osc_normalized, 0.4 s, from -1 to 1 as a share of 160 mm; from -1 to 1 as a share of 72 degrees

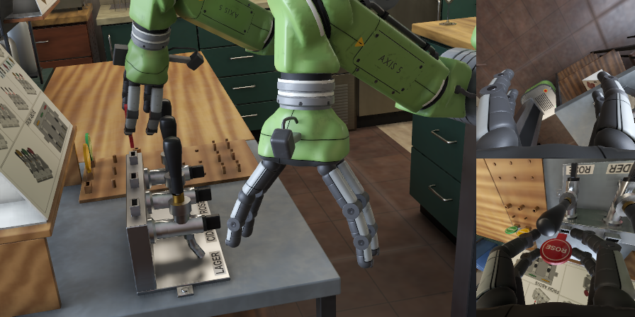R 589 -73 200, 24 -34 -91, 0 94 -35, 46, tips 19 -31 146, 18 31 146, -18 34 147, -18 -33 147. L 422 360 168, 11 16 -98, 84 -54 0, 126, tips 18 74 147, 18 -74 147, -18 -74 147, -18 74 147. Base. Camera 565 905 501, -13 -92 -38, -98 17 -7

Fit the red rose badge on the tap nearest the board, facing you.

[0.002, 0.002, -0.105, 0.004, 0.003, 0.000, 0.27, 0.000, 0.000, 0.000, 0.000, 0.000, 0.000, 0.000, -0.013, -0.008, 0.000, 0.007, -0.006, 0.000, 0.000, 0.000, 0.000, 0.000, 0.000, -1.00, 0.000, 0.000, 0.000, 0.000, 0.000, 0.000, 0.000, 0.000, 0.000, 0.000, 0.000, 0.000, 0.000, 0.000, 0.000]
